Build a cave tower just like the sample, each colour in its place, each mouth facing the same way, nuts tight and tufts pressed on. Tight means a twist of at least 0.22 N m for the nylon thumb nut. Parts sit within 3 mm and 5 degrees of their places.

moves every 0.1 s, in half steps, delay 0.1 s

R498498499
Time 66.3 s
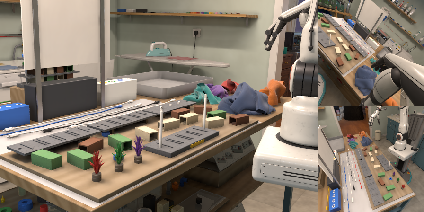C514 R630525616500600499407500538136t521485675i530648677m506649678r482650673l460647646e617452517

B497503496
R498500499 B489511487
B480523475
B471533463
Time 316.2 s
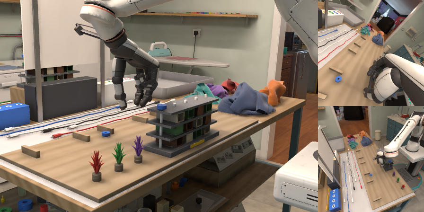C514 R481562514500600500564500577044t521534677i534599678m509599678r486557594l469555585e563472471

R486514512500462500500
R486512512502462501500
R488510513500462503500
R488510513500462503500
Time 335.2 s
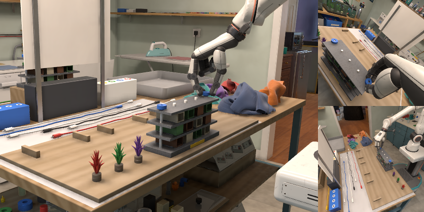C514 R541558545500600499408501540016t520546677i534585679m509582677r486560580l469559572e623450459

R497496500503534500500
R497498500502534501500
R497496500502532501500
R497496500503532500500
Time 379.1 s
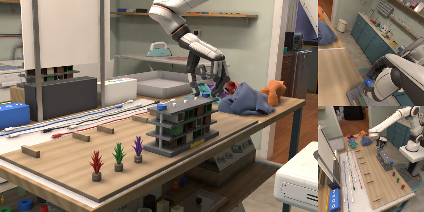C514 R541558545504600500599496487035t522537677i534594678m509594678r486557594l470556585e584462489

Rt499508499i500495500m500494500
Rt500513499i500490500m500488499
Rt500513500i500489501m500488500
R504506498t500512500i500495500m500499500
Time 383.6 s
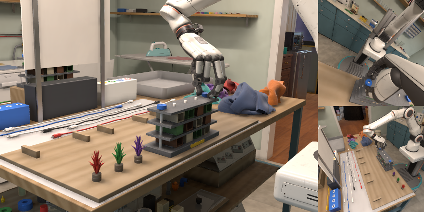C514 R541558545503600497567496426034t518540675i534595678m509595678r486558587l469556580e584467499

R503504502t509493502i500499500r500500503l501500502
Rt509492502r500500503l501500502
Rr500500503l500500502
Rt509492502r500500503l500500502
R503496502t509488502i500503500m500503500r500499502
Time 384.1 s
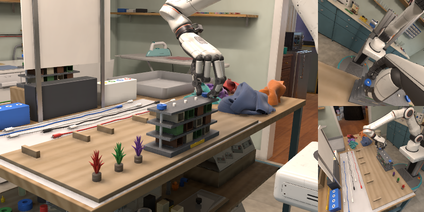C514 R540558544502600497567496426034t520539676i534594678m509595678r486558592l469556583e584467499

R500480500500496500500r500499502l501499501
R492474487500490500500t501496500l501499501
R483480473500482500500t494505499
R474490461500474500500t493507499
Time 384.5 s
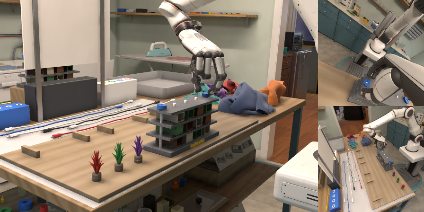C514 R539555543503600497571496430047t528529677i534597678m509597678r486557594l470555584e584466496

R469496457503468500500
R469498455502466501500
R467498453500464500500
R467496453500466500500
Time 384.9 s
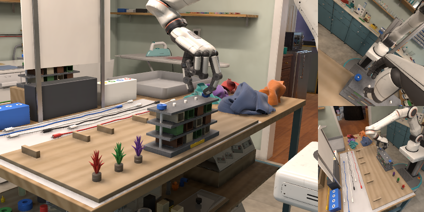C514 R532554534503600498586497450041t521535677i534597678m509597678r486557594l470555585e581465489

R467496453502466501500
R469496455500466503500
R467498453499464502500
R468498456499464502500
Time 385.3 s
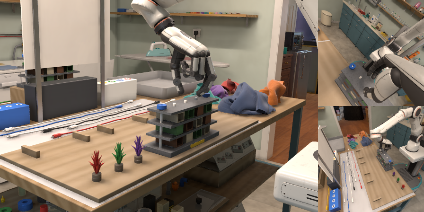C514 R525553524502600500597498475041t521535677i534597678m509597678r486557594l470555585e579464483

R467498453500466500500
R469496455502466501500
R469496455500466503500
R469496455499466502500
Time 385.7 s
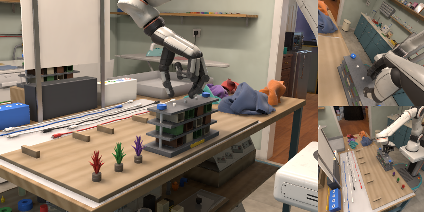C514 R517553514502600500600498502041t521535677i534597678m509597678r486557594l470555585e577463476

R469496455499464502500
R469498455500466503500
R470498456500466503500
R472500460499468502500
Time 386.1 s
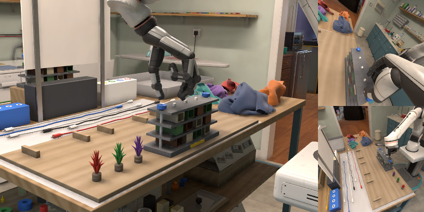C514 R509553503501600501596499529041t521535677i534597678m509597678r486557594l470555585e576463470

R477502468498474503500
R487502478498482503500
R497500490
hold
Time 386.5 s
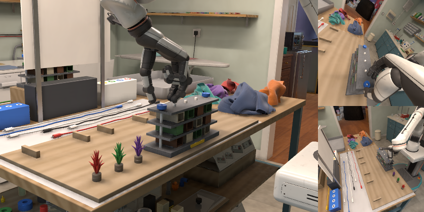C514 R504554497500600500589500545041t521535677i534597678m509597678r486557594l470555585e576463467

hold
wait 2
R503498502
hold
hold
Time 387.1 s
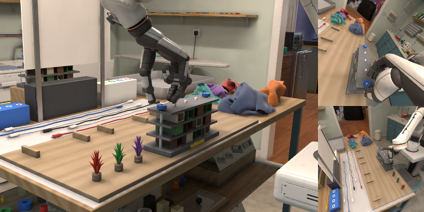C514 R504554497500600500589500545041t521535677i534597678m509597678r486557594l470555585e576463467

hold
R503504502
R503510502t500503500i500498500m500498500
R503516502t500503499i500499500m500499500r500500499
R503518502t501511498i499495499m500495499r500501497l500501497
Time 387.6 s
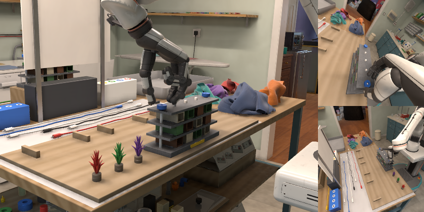C514 R504555498500600500589500545038t522537677i534596678m509596678r486557594l470555585e576463468

R504512501t500501500i500499500m500500501r500500499l500501500
R503502500t500506499i500497499m500497499r500500499l500500499
Rt501512497i499494499m500494498r500500496l501501496
Rm500494498l501501496
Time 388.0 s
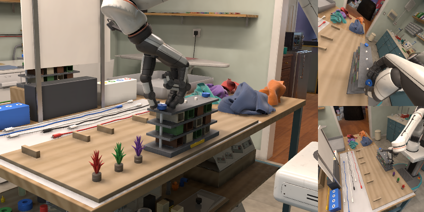C514 R504558498500600500589500545029t522543676i533593677m509593677r486557592l469556583e575463468

R504498501500498500500t499495501i501503501m500502501r500500503l500500502
R506496502501484498500t499492502m500505502r500500503l500500502
R506496502502466501500t498492502r500500503l500500502
R503496500502436501500t499496501r500500502l501500502
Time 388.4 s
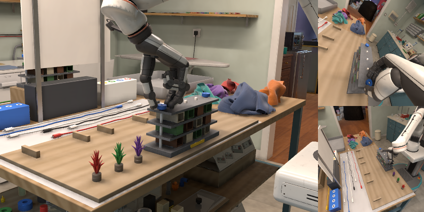C514 R504558498500600500585500553033t521539677i534594678m509594677r486557592l469556582e578462466

R503496500500410500500t500501500
R503496500502400501500r500500501l500499501
R502494501502396501500
R502494501502396501500
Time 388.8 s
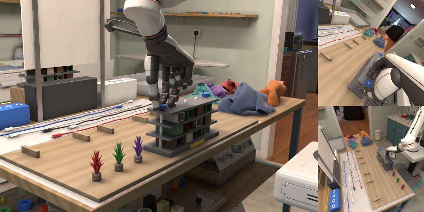C514 R504558498501600499533500594034t521538677i534594678m509594678r486557594l470556584e596454463

R503494500502400501500
R503496500500400503500
R503496500500404503500
R504496501502422504500
